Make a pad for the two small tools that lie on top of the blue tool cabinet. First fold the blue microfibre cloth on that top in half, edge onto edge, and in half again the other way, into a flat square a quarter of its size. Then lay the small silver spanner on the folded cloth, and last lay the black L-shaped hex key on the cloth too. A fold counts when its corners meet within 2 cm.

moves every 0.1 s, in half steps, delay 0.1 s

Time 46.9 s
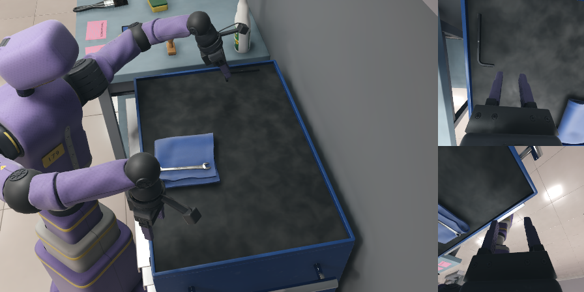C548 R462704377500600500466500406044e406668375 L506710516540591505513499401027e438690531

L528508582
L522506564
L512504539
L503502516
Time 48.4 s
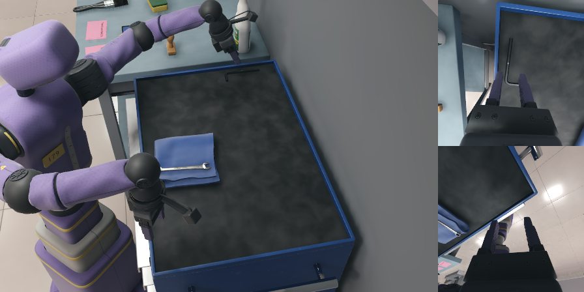C548 R462704377500600500466500406044e406668375 L512712531541591506514500401027e439689530

L509550505
L502544504500500500497
L498532502
L498522500
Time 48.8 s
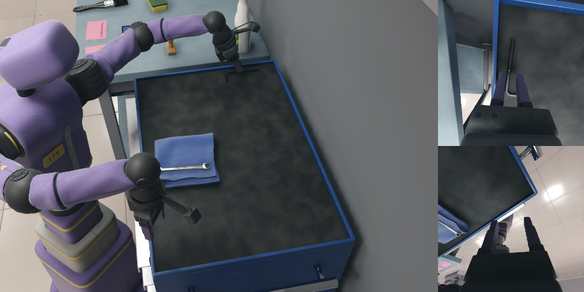C548 R462704377500600500466500406044e406668375 L514724532540591506514500401018e439690531

L498510498
L496502498
hold
hold
L496500500500500500493
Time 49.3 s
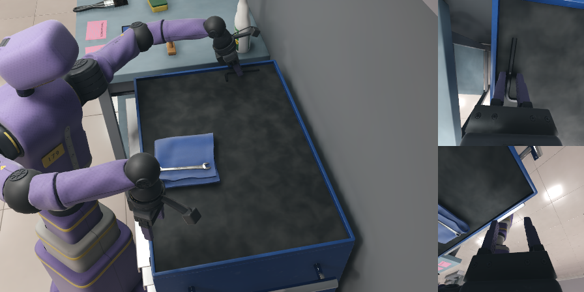C548 R462704377500600500466500406044e406668375 L514726532541591506514500401018e439690531

hold
hold
L496500498500500500496
hold
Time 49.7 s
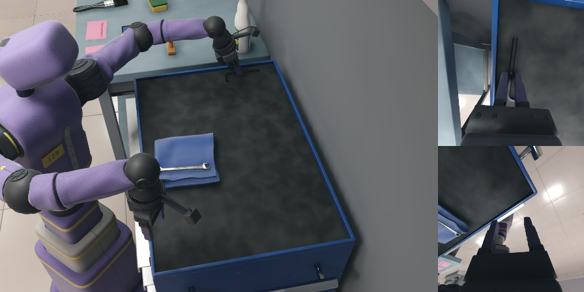C548 R462704377500600500466500406044e406668375 L514726532541591506514500401008e439690531

L496500498500500500497
hold
hold
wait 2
L495484494
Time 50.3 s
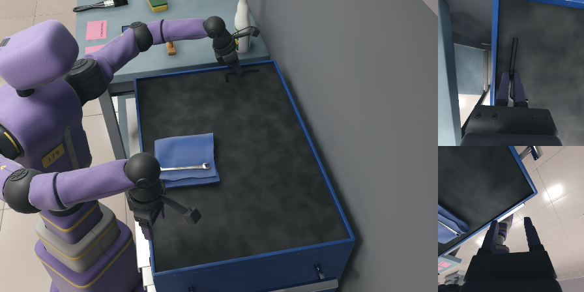C548 R462704377500600500466500406044e406668375 L514726532541591506514500401007e439690531

L491464487
L479448466500502500500
L467444441e500504498
L457452424e504506498
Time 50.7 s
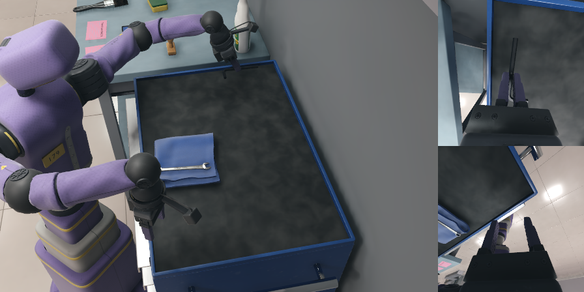C548 R462704377500600500466500406044e406667375 L510716525541591506513500401007e438690531

L454464414500502500500
L452478410
L449486408498502502500
L449490408
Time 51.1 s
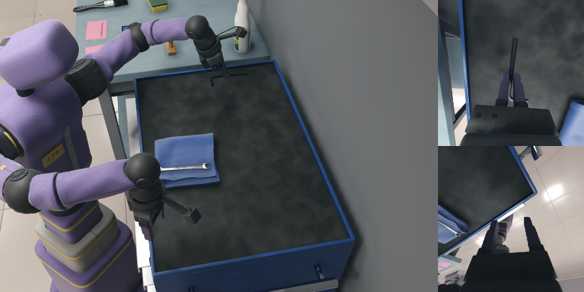C548 R462704377500600500466500406044e406667375 L500711506541591506512501401007e438690531

L451492406498504500500
L449496406
L449500406
L449502406498502502500
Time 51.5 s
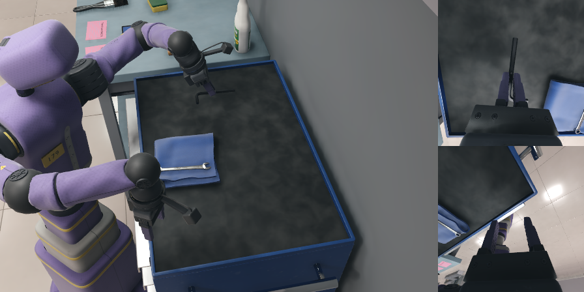C548 R462704377500600500466500406044e406667375 L490710485542591505511500401007e443687528

L449504406
L449506406498502502500
L447508406498504502500
L447512406e556460427
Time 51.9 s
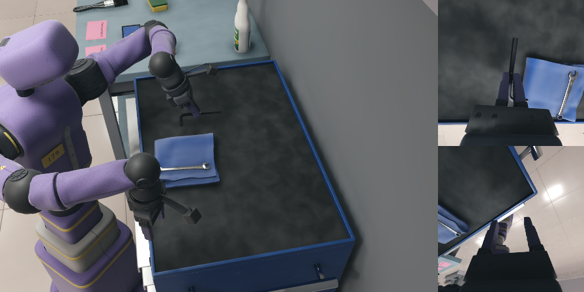C548 R462704377500600500466500406044e406667375 L481712468541591504510500400007e451683521

L450516410e553464417
L459524427e541478424
L469532447
L479532470
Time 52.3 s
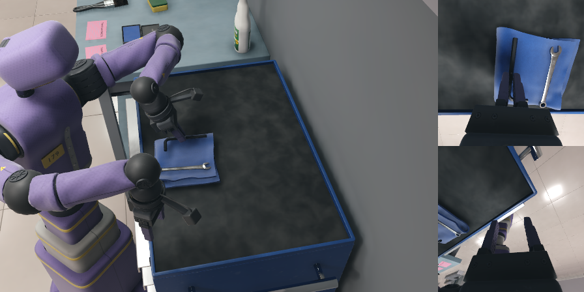C548 R462704377500600500466500406044e406667375 L472717449541591504509500400007e464676502

L489528487500502500500
L494516497
hold
hold
